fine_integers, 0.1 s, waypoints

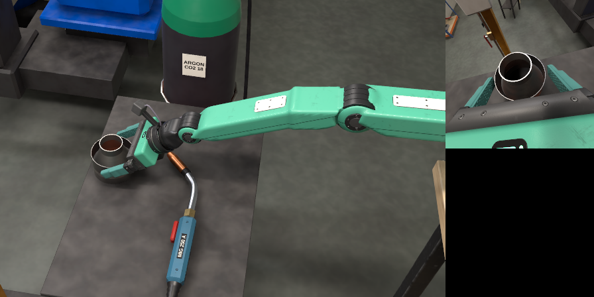R 833 -27 54, 81 -3 -59, -3 -100 0, 110. Camera 529 765 1031, 5 -66 -75, -99 -14 6
83343,-2734,5389,27868,-499,14200,11000

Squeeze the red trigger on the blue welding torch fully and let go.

82658,-2575,7101,27850,-500,14223,11000
